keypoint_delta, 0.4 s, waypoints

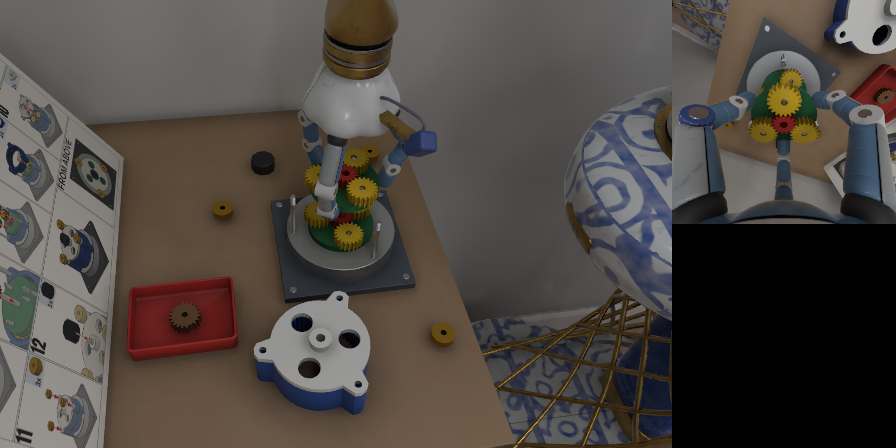R 33 454 459, 0 100 1, -98 0 -18, 70, tips 0 -43 146, 38 21 146, -37 21 146. Base. Camera 565, 4 75 66, 100 -5 0

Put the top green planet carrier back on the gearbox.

R499503501487500496516500501t500513497i484491496m516491496 B500500500
